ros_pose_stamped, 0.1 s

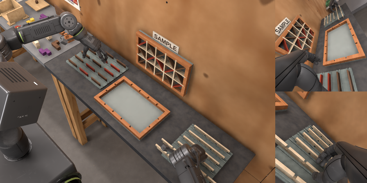R 498 -263 45, 0 -1 -100, 100 1 0, 20, tips 13 23 105, 20 54 106, 5 56 105, -9 33 56, -18 33 50. L 528 329 143, 0 0 -100, -50 86 0, 81, tips 13 11 103, 20 -89 104, 6 -90 105, -8 -33 56, -18 -33 50. Base. Camera 41 -435 995, 45 45 -78, 71 -70 0
right_pose: {position: {x: 0.4979, y: -0.2626, z: 0.0452}, orientation: {x: 0.704, y: 0.710, z: -0.003, w: 0.002}}
right_gripper: {position: 0.0200}
right_thumb: {thumb_x: 0.0128, thumb_y: 0.0226, thumb_z: 0.1046}
right_index: {index_x: 0.0197, index_y: 0.0545, index_z: 0.1057}
right_middle: {middle_x: 0.0054, middle_y: 0.0559, middle_z: 0.1055}
right_ring: {ring_x: -0.0086, ring_y: 0.0335, ring_z: 0.0558}
right_little: {little_x: -0.0180, little_y: 0.0328, little_z: 0.0503}
left_pose: {position: {x: 0.5279, y: 0.3295, z: 0.1431}, orientation: {x: -0.261, y: 0.965, z: -0.001, w: 0.000}}
left_gripper: {position: 0.0806}
left_thumb: {thumb_x: 0.0127, thumb_y: 0.0106, thumb_z: 0.1032}
left_index: {index_x: 0.0197, index_y: -0.0890, index_z: 0.1043}
left_middle: {middle_x: 0.0055, middle_y: -0.0895, middle_z: 0.1052}
left_ring: {ring_x: -0.0084, ring_y: -0.0334, ring_z: 0.0557}
left_little: {little_x: -0.0182, little_y: -0.0327, little_z: 0.0500}
base: {forward: 0.0000, left: 0.0000, turn_left: 0.000}

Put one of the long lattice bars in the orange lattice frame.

right_pose: {position: {x: 0.4978, y: -0.2625, z: 0.0453}, orientation: {x: 0.704, y: 0.710, z: -0.003, w: 0.002}}
right_gripper: {position: 0.0167}
right_thumb: {thumb_x: 0.0128, thumb_y: 0.0236, thumb_z: 0.1046}
right_index: {index_x: 0.0197, index_y: 0.0542, index_z: 0.1046}
right_middle: {middle_x: 0.0054, middle_y: 0.0543, middle_z: 0.1054}
right_ring: {ring_x: -0.0086, ring_y: 0.0335, ring_z: 0.0548}
right_little: {little_x: -0.0177, little_y: 0.0328, little_z: 0.0503}
left_pose: {position: {x: 0.5279, y: 0.3293, z: 0.1430}, orientation: {x: -0.261, y: 0.965, z: -0.001, w: 0.000}}
left_thumb: {thumb_x: 0.0126, thumb_y: 0.0104, thumb_z: 0.1033}
left_index: {index_x: 0.0192, index_y: -0.0891, index_z: 0.1042}
left_ring: {ring_x: -0.0085, ring_y: -0.0335, ring_z: 0.0556}
left_little: {little_x: -0.0179, little_y: -0.0328, little_z: 0.0504}
base: {forward: 0.0001, left: 0.0001, turn_left: 0.000}
